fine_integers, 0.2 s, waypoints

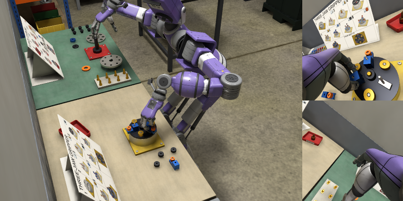R 422 -156 331, 0 0 -100, 100 0 0, 96, tips 15 -12 123, 21 106 124, 4 106 125, -13 107 122. L 427 392 114, 0 0 -100, -89 -46 0, 17, tips 14 -30 124, 25 -62 125, 7 -63 125, -10 -43 56. Base. Camera 888 1447 1211, -32 -70 -64, -90 43 -2
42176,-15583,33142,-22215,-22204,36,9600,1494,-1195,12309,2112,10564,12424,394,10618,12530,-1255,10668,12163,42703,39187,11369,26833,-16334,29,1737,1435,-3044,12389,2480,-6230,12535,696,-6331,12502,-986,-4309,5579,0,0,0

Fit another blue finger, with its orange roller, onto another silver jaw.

42172,-15598,33163,-22208,-22218,-5,9600,1493,-1193,12310,2112,10562,12425,393,10616,12531,-1256,10666,12164,42607,39216,10338,26937,-16185,-28,270,1734,-5375,11497,2206,-5196,12147,591,-5131,11997,-983,-4221,5575,19,-30,3
